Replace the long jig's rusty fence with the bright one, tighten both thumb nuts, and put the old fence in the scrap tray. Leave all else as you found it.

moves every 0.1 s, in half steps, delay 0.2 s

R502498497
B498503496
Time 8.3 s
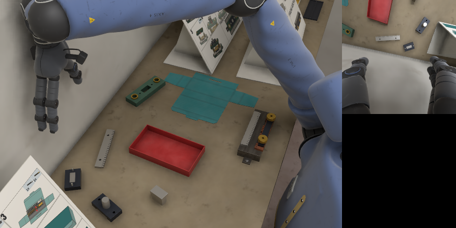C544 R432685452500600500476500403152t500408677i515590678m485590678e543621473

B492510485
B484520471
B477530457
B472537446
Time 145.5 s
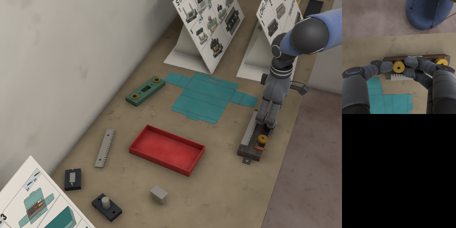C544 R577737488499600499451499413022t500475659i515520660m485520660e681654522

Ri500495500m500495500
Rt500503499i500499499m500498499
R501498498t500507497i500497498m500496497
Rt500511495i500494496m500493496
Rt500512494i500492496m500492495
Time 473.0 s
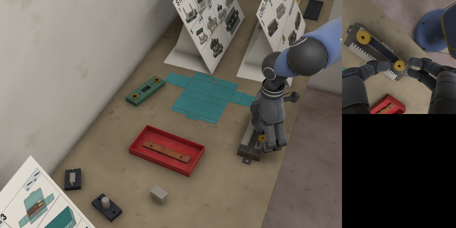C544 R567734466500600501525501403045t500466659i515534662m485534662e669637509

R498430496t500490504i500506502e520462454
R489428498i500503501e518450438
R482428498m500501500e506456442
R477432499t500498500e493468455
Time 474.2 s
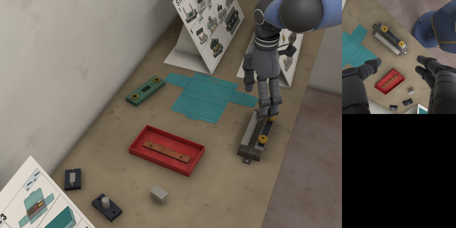C544 R558696465500600500525500403089t500443677i515555678m485556678e670615479

R500498496
hold
hold
hold
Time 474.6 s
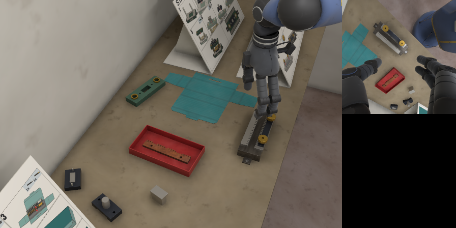C544 R557695466500600500525500403089t500443677i515555678m485556678e669614478

hold
hold
hold
hold
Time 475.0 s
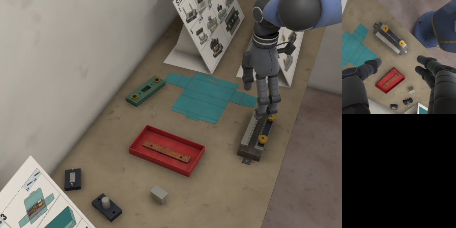C544 R557695466500600500525500403089t500443677i515555678m485556678e669614478

hold
hold
hold
hold
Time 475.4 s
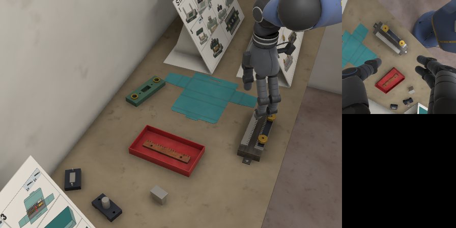C544 R557695466500600500525500403089t500443677i515555678m485556678e669614478

done
